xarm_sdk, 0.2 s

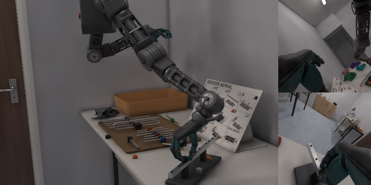R 253 -672 97, -2 -2 -100, -100 0 2, 16, tips 16 30 124, 23 58 125, 6 63 126, -10 40 59. L 359 121 459, 25 -66 -71, -24 67 -70, 96, tips 15 12 123, 21 -106 124, 4 -106 125, -13 -107 122. Base. Camera -70 -1809 579, 14 97 -20, 99 -15 -4
right.set_servo_cartesian([253.3, -671.7, 96.5, 178.8, -1.2, -90.1])
right.set_gripper_position(142)
right.move_thumb(15.8, 29.5, 123.9)
right.move_index(23.3, 58.5, 124.5)
right.move_middle(5.9, 62.8, 125.7)
right.move_ring(-9.8, 40.4, 59.4)
left.set_servo_cartesian([358.8, 121.2, 458.9, -135.2, 0.2, -159.8])
left.set_gripper_position(850)
left.move_thumb(15.1, 12.0, 123.1)
left.move_index(21.1, -105.7, 124.2)
left.move_middle(4.0, -106.2, 125.3)
left.move_ring(-12.5, -106.9, 121.5)
base.move(0.0, 0.0, 0.0)

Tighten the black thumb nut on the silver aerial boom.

right.set_servo_cartesian([253.3, -671.7, 98.0, 178.8, -1.2, -88.6])
right.set_gripper_position(23)
right.move_thumb(15.8, 30.5, 123.4)
right.move_index(23.3, 58.5, 124.1)
right.move_middle(5.9, 62.3, 125.1)
right.move_ring(-9.8, 40.4, 60.8)
left.set_servo_cartesian([358.8, 121.5, 459.0, -135.3, 0.2, -159.8])
base.move(0.0, 0.1, 0.0)
